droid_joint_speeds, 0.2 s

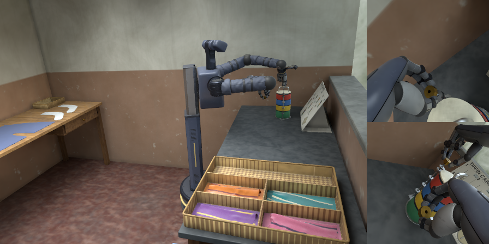R joints 93 11 -98 115 38 -76 89, 470 113 962, 22 11 -97, 87 42 25, 16, tips 15 31 124, 24 63 125, 6 62 125, -10 43 56, -22 42 51. L joints 106 20 -105 73 73 -103 117, 643 185 1020, 2 2 -100, -37 -93 -2, 17, tips 16 -29 124, 24 -60 125, 6 -62 125, -10 -43 56, -22 -42 51. Torso joints 650. Base. Camera -105 -2141 1630, -4 94 -34, 100 1 -8

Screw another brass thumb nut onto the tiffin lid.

[0.00, 0.00, 0.00, 0.00, 0.00, 0.00, 0.00, 0.99, 0.000, 0.000, 0.000, 0.000, 0.000, 0.000, 0.000, 0.000, 0.000, 0.000, 0.000, 0.000, 0.000, 0.000, 0.000, -0.01, 0.00, 0.00, -0.01, -0.01, 0.01, 0.00, 0.98, 0.000, 0.000, 0.000, 0.000, 0.000, 0.000, 0.000, 0.000, 0.000, 0.000, 0.000, 0.000, 0.000, 0.000, 0.000, 0.000, 0.000, 0.000, 0.00]
